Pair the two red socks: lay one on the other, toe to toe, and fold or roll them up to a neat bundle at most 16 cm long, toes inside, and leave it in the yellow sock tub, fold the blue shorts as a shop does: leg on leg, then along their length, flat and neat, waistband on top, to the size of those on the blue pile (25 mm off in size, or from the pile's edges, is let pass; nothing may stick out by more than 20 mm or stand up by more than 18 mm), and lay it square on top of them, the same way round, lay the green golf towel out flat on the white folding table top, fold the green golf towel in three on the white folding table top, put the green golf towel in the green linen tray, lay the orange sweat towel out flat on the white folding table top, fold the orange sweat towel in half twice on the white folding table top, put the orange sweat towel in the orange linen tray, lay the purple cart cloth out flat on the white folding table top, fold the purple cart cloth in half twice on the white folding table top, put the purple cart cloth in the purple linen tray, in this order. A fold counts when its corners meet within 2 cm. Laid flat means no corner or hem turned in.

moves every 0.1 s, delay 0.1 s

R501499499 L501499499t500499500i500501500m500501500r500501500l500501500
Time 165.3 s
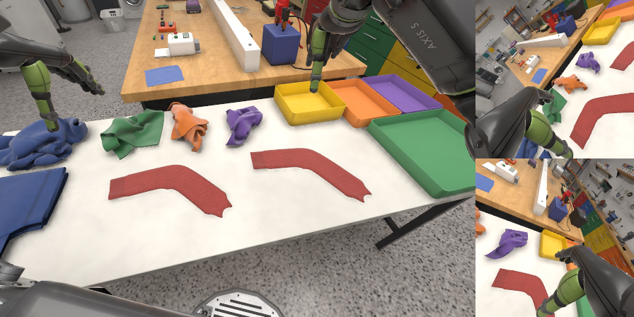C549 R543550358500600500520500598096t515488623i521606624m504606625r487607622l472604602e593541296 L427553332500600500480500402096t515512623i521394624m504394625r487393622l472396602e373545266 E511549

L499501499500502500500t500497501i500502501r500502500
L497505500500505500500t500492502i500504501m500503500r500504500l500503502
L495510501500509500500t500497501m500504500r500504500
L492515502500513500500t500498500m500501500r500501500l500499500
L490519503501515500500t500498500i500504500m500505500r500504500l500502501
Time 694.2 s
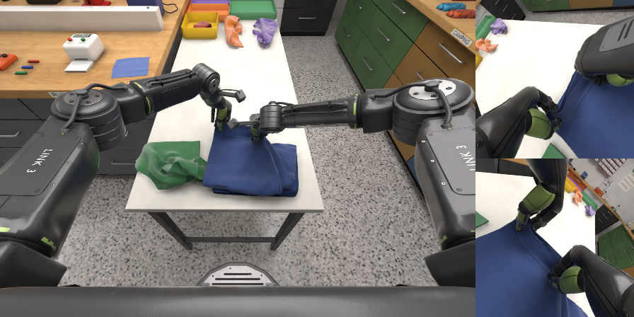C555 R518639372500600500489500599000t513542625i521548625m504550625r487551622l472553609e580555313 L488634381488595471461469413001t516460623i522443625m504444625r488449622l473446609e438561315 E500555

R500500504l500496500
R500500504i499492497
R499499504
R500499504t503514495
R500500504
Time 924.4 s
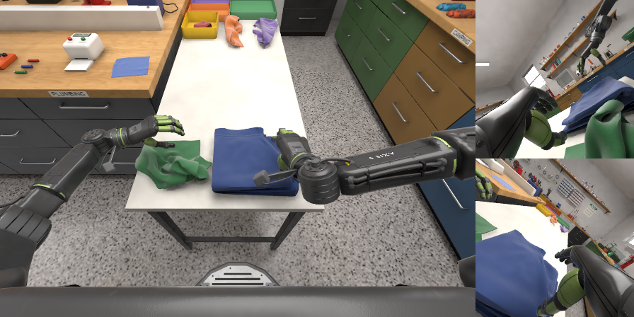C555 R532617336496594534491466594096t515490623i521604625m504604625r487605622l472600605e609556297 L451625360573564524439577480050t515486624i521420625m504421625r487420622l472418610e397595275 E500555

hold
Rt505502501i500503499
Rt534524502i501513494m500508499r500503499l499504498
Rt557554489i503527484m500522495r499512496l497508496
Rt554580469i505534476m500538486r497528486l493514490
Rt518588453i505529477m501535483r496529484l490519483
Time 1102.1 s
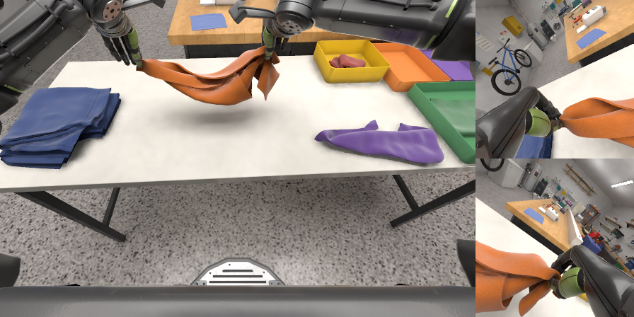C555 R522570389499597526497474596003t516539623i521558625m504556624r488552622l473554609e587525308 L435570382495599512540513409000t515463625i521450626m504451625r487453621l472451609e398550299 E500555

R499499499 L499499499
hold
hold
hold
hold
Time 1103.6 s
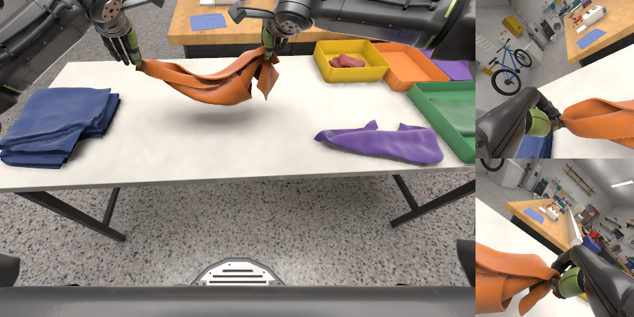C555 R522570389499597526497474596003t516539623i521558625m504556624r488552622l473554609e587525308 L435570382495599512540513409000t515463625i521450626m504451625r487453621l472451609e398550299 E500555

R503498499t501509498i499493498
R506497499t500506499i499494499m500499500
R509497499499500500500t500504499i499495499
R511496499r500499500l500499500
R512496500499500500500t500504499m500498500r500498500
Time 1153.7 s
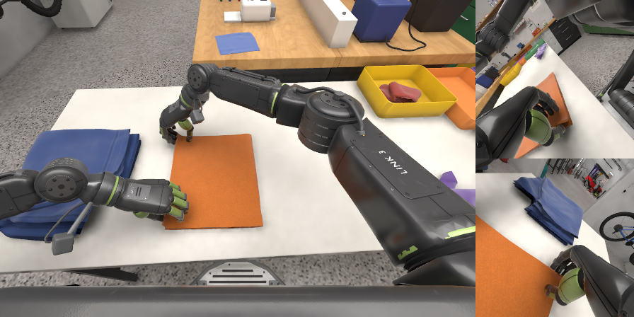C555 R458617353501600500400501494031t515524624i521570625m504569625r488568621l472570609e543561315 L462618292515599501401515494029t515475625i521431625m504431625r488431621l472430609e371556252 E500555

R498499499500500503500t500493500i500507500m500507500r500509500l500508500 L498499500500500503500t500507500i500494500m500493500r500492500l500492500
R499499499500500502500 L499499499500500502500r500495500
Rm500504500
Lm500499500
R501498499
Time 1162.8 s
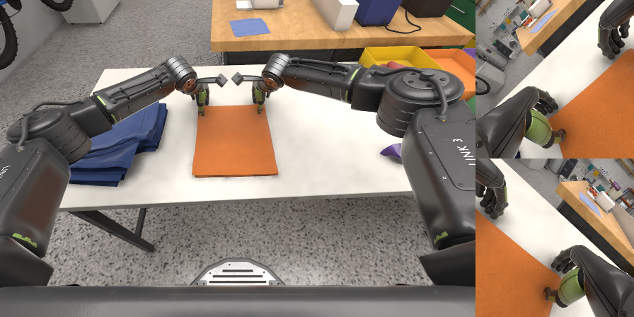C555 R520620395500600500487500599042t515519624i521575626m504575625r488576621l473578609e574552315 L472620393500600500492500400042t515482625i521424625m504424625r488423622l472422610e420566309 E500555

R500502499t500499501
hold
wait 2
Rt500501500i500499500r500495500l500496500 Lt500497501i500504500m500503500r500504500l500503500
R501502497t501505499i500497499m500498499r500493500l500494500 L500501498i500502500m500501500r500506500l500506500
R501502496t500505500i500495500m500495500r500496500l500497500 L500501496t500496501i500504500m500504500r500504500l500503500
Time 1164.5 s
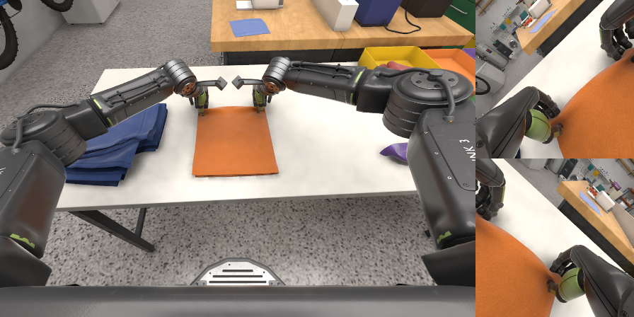C555 R521620392500600500487500599016t515534622i521562624m504567625r488563621l472565609e576552315 L472620389500600500492500400015t515469624i521439626m504439626r488440622l472438610e418567309 E500555

R501502496 L499503496t500495500i500507500m500506500r500505500l501506500
R501502496l500499500 L499503496i500507499m500506499r500505500l501506500
Rt501506499 Lt500496500i500507499m500505500r500505500l501506500
Lt500495500i500507499m500506500r500505500l500506499
R501503498m500496499r500499500l500499500 Lt500499500i500504499m500506500r500505500l500505499
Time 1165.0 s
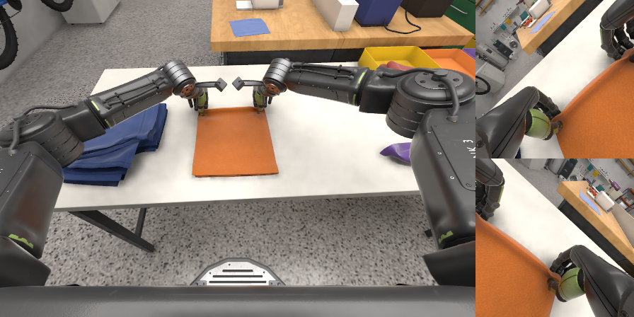C555 R521620391500600500487500599013t516537622i521562624m504566625r488561621l472563609e578551315 L472620388500600500492500400005t515465625i521443627m504446626r487447622l473447610e416567308 E500555

Ri499495499 Lm500507499r500505500
Lt501493498i499508497m501503498r500504500
Rm501495499 Lt501487497i499511497m501503498
Rt500506498i500495499l500499500 Lt502482495i499513496m501504497
Rr500499500 Lt502482494
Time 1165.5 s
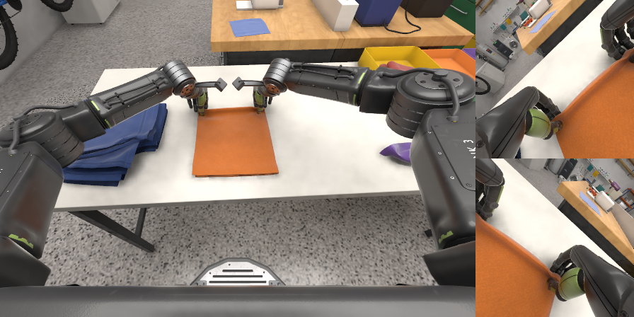C555 R521620391500600500487500599012t517537622i520562624m504566625r488560621l472562609e578551315 L472620388500600500492500400002t515464625i521445627m504448626r487453622l473451609e416567308 E500555

Ri500495499 Li499512496m500506497
hold
hold
R501499498m500495498 L499500498t502483494m501507497
R500495497i500495499 L499496497
R500490497 L499492496i498512496
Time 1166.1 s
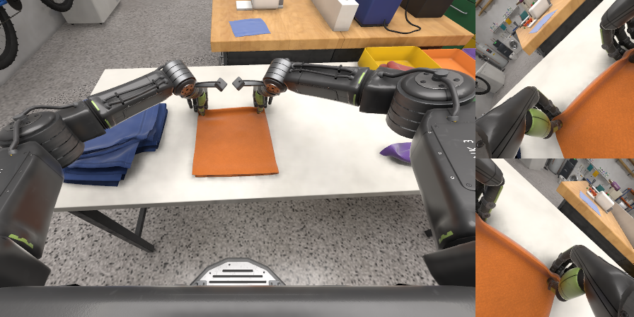C555 R521620391500600500487500599011t517537622i521561624m504565626r488559621l472561609e578551315 L472619388500600500492500400001t515463625i522447627m504448626r487453622l473451609e416567308 E500555

R501484496i500495499 L499487495
R501481494t499506499r500499500l500499500 L500483494
R501481492 L501482492
R501483490501500500500 L501483491
R501483489502500500500t499507498i500494499m500496499r500499500l500499500 L500484489501500500500
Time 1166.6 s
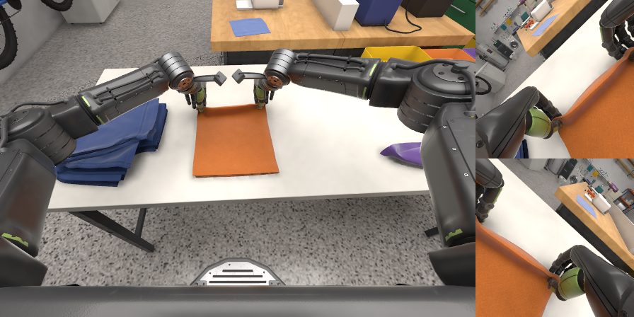C555 R521613388500600500487500599009t517538622i521560625m504563625r488559621l472560609e581547313 L472613385500600500492500400000t515464625i521448626m504448627r487453622l473451609e414564307 E500555

R501486488502500500500 L500486488502500500500
R501488488r500499500l500499500 L500488489502500500500
R501491491501500500500t499508498i499494498m500495499r500498500l500499500e504493498 L501491492
R501494494l500499500e503494498 L500494494501500500500e497496499
R501497496i499493498l500499500 L500497496
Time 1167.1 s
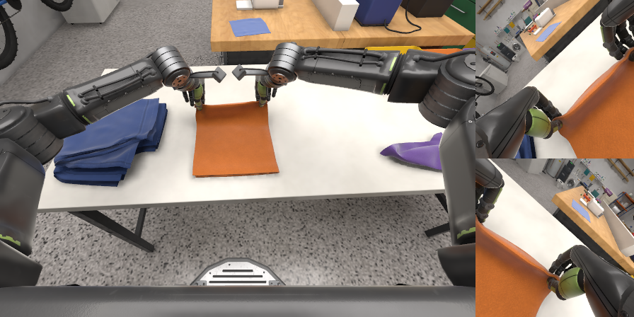C555 R521606383500600503487497599009t517538623i521560625m504563625r488557621l472559609e586542312 L472606380500600503492503400000t515463625i521448626m504448627r487453622l473451609e410562306 E500555

Rt499509497m500495498r500499500l501498500
Rr500499500
Ri500492498 L500499499
Rm501495498r500499500 L500498498
R500496495502500501500 L500495494501500500500
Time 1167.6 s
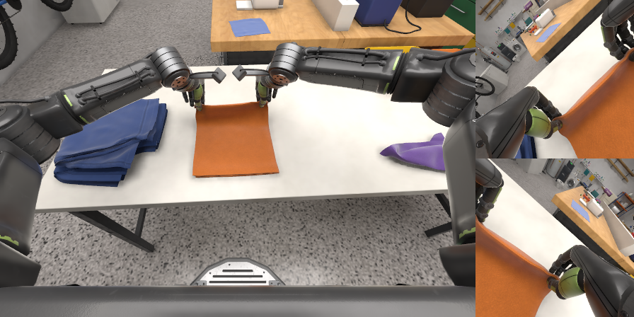C555 R522606382500600503487497599008t517538623i521560625m503562625r488556622l473557609e586542311 L472606380500600503492503400000t515463625i521448626m504448627r487453622l473451609e409562305 E500555

R501493490503500501500m501494498 L501493490502500500500
R502491484503500500500t499510497r500499500 L502490484503500499500
R502491480504500500500l500499500 L502489479504500499500
R501491477505500501500i500492497 L501490476505500500500
R502492476505500501500 L501492475505500500500
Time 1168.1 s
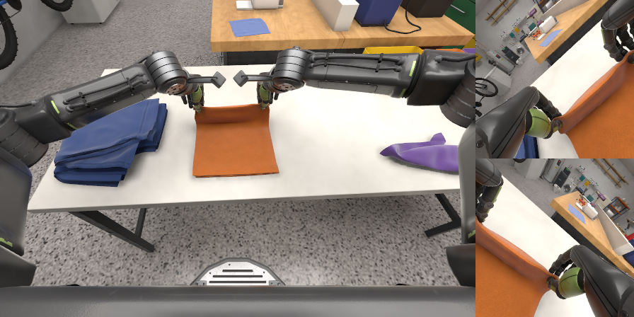C555 R522602375499600509487491599007t518538623i521560626m504561626r488555622l473556609e591541309 L473602372501600509492509401000t515463625i521448626m504448627r487453622l473451609e405562303 E500555

R502496475505500501500r500499500e513497493 L502495474504500499500
R502499474505500501500 L502498473504500499500
R502502473505500500500 L501501473505500500500
R502505473504500500500 L501503473505500500500
R502505473504500500500 L502504473505500500500
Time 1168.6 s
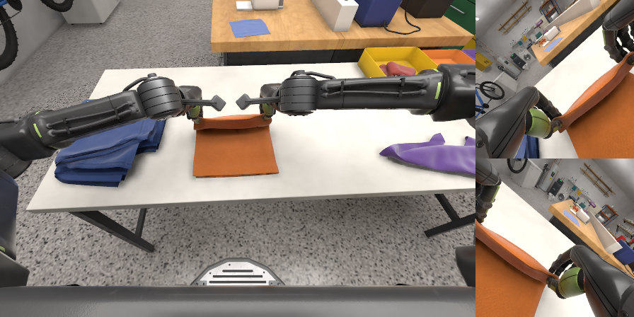C555 R523602362497598519487481597007t518539623i521559625m504561625r488554622l473556609e598541305 L473601359502598519493519402000t515463625i521448626m504448627r487453622l473451609e399564298 E500555

R502505473505500500500 L502505474505500500500e494505494
R502506473505500501500e507506496 L502506473504500500500e494505494
R502507473504500501500 L502507473504500500500e496508494
R502508474504500500500 L502509475504500500500e497510494
R502511476504500500500 L502512477504500500500e498512494
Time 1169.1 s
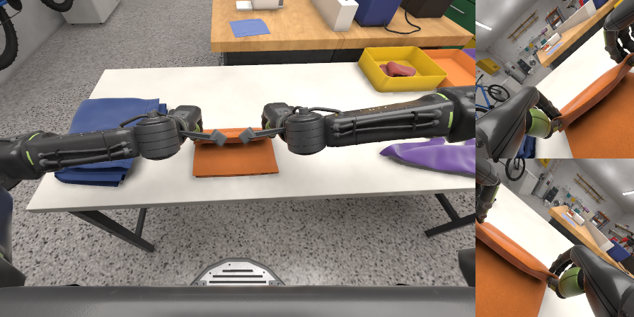C555 R524605348496596528488472595006t518539623i521559625m504561625r488554622l473556609e603545303 L475605345502596527493528404000t515463625i521448626m504448627r487453622l473451609e396567294 E500555

R501511481503500501500 L501512481503500500500e498511494
R501512486502500501500 L501512486502500500500e499510495
R500510492502499500500 L501510491502500500500e499508497
R500508495 L501507495
R500504497 L500503497
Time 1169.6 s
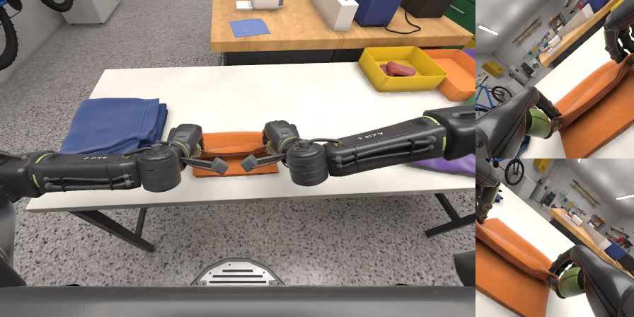C555 R524611341495594533487467594006t519539623i521559625m504561625r488554622l473556609e604551302 L475611338502595532493532406000t515463625i521448626m504448627r487453622l473451609e395573292 E500555

hold
hold
hold
R500500498 L500501499
R500502497 L500502497
R500503496 L500504496
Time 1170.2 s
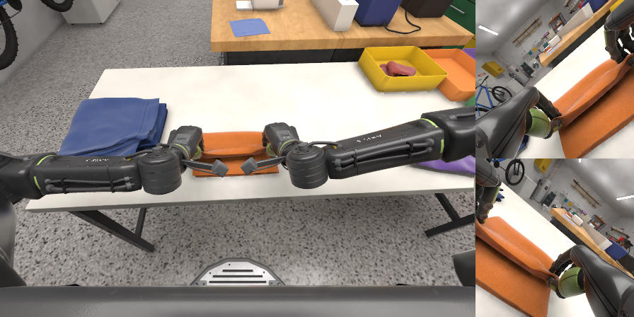C555 R524612340495594533487467594006t519539623i521559625m504561625r488554622l473556609e603552302 L475612337502595532493532406000t515463625i521448626m504448627r487453622l473451609e395574291 E500555

R500504495500501500500 L500505495
R501505495 L500506494
R501506495 L500506494
R501505495 L501506495501501500500
R500504495 L501505495
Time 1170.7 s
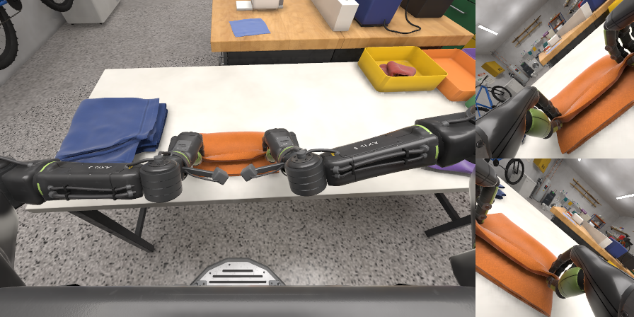C555 R524615338495594532488467594006t519539623i521559625m504561625r488554622l473556609e603554303 L475615335502595533493533406000t515463625i521448626m504448627r487453622l473451609e395576290 E500555

R500502496 L500504496
R500502497 L500503498
hold
L500500499
hold
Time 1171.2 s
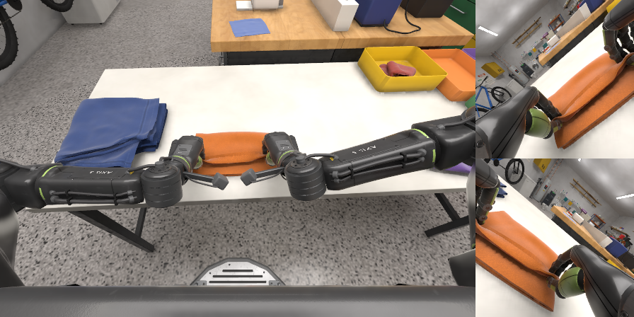C555 R524617337495594532488467594006t519539623i521559625m504561625r488554622l473556609e603556303 L475617334503594533492533406000t515463625i520448626m504448627r487453622l473451609e395577290 E500555

hold
R500499499499500499500 L500500498498500500500i500510496r500499500
R501499498497500499500 L500499497497500500500t501489496i500505498m500503497r500496500l499496501
R501499497495500500500t498506498i499495499m500496499r500502500l500502500 L500499496496500500500t501500499i500493501m500494499r500490500l499489501
R501499496494500500500t497496500i500502499m500502499r499508500l500507500 L500499495494500500500i500492501m500495499r500492500l500490501
R501499496494500499500t497489501i500507500m500506500r500511500l500511500e499490502 L499499495494500501500t500510500i500483499m500487499r500485500l500484500
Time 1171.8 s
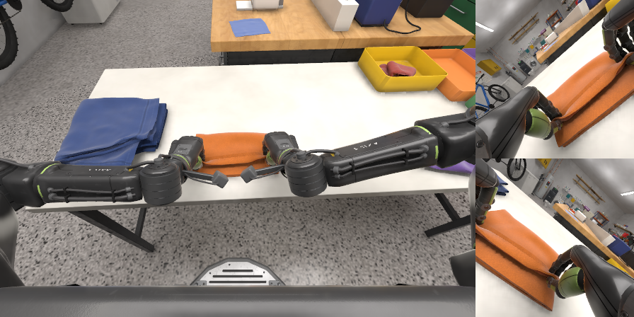C555 R525617336496596527488472595007t518538623i521559625m504561626r488555622l473557609e603555302 L475617332503596528492528404003t515464624i521447626m504445626r487447622l472445610e395577290 E500555

R501499496494500498500t497491501m500504500l500507500e498491502 L499499495493500501500t500504500i500492497m500494499r500494500l501495499e501494504
R500499495493500499500t498485500i500513500m500511500r500509500l500512500e500494501 L499499495493499501500t500515500i500480495m500487500r500487500l500491500e501492504
R500498495493500499500t499492500i500509500m500506500r500506500l500507500 L499498496493499501500t500502500i500488497m500497501r500496500l500497500
R501499496494500499500t500490500i500511500m500509500r500510500l500511500 L500500495494500500500t500511500i499479497m500488501r500490500l500488500
R501499496495500499500t500496500i500504500m500504500 L500499496495500500500t500505500i499487498m500494500r500493500
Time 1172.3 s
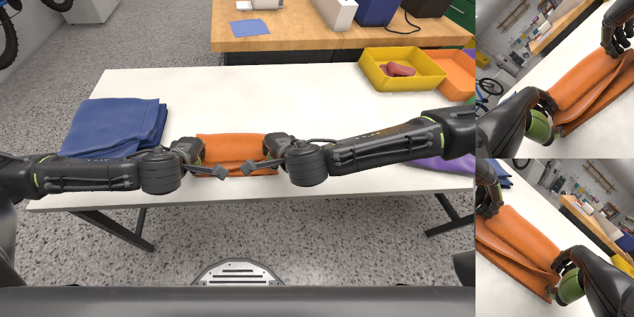C555 R525617333498599515487485598034t515522624i521572625m504571625r488569622l473572609e603551303 L475617330501599515493515401030t515475624i521426623m504432626r487433622l472432610e395574291 E500555

Rt500495500i500505500m500505500r500508500l500507500 L500499497496500500500t500509500i499486499m500491500r500490500l501489500
R500498498498500500500i500503501m500504500 L500499498i500493501r500493500
L500499498499500501500i500497502m500497500l500497500
R500499499i500501500 Li501502502
L500499500500500500500i501505502
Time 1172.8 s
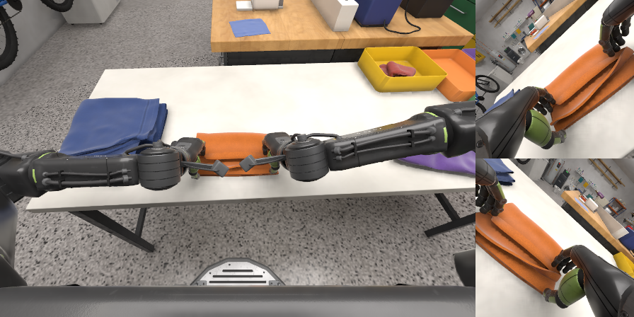C555 R525617332499599511487489599046t515517624i521578626m504578625r488578622l473580609e603550303 L475617328501599510493510401051t515484625i520412623m504423626r487422622l472420609e396573292 E500555

Rm500499500 Li501507502
Li500508502
Li500508501
Li500507501
Li500505500
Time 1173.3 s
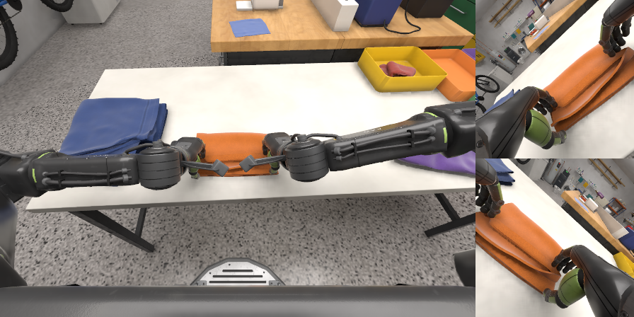C555 R525617332499599511487489599046t515517624i521578625m504577625r488578622l473580609e603550303 L475617329501599510493510401047t515484625i521420626m504423626r487422622l472420609e396573292 E500555

Li500504500
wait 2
Li500502499
R500499498t500499500m500501500 L500499497
R501498495 L500498495i500501499
R501497493r500501500l500501500 L500498493t500501500i500499500m500499500r500499500l500499500
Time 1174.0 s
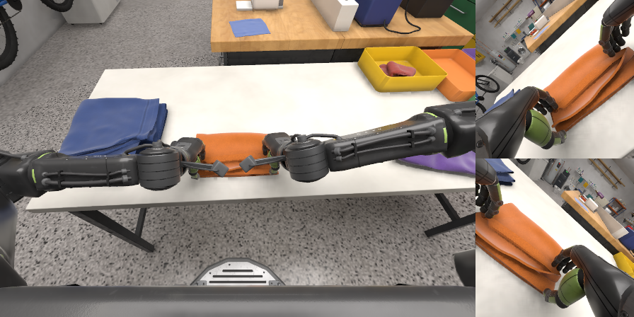C555 R525617331499599511487489599047t515516624i521578625m504578625r488578622l473580609e603550303 L475617328501599510493510401045t515484625i521424625m504423626r487422622l472420609e395573292 E500555

R501496491 L500496491
R501495490500499500500 L500495490
R501494492 L500494491
R501492494 L499492494
R500491494 L499490495i500499500
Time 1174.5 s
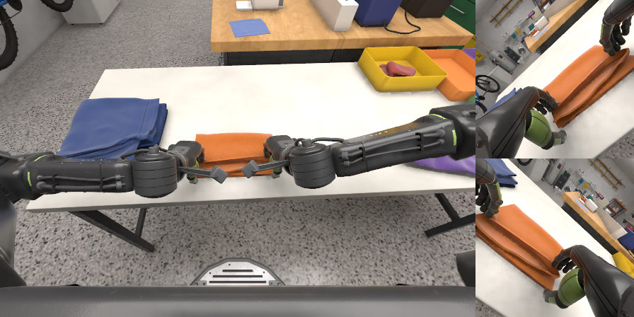C555 R526614327499599511486489598047t515516624i521578625m504578625r488579622l472581610e604549302 L474614324501599510493511401047t515485625i521423625m504422626r487421622l472420609e395573292 E500555

R500489495 L500489495
R501487496e500489500 L500488496e500498502
R501487497 L500487497500501500500e499492503
R501488498 L499487497
R500489498 L500489498
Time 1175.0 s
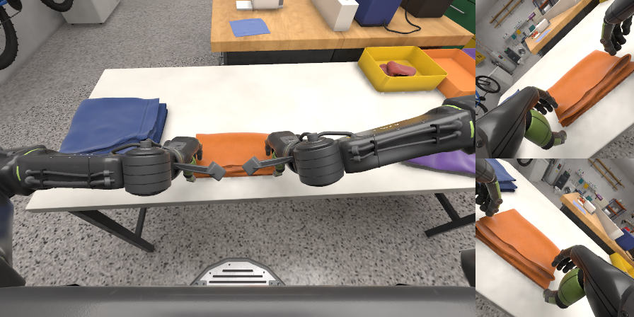C555 R526608326499599511486489598047t515516624i521578625m504578625r488579622l472581610e605545302 L474609322501599511492511401048t515485625i521422625m504422626r487421622l472420609e395571293 E500555

R500492499 L500492499
R500494499 L500494499
hold
hold
hold
